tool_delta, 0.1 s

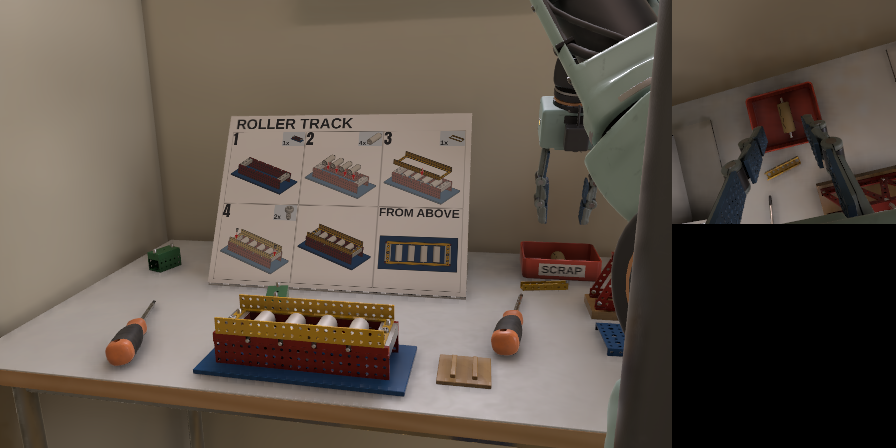R 359 235 925, 8 95 31, 97 0 -24, 50. Base. Camera 347, -1 26 97, 100 3 0

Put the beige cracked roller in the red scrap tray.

R480501450500501499530 B500500500
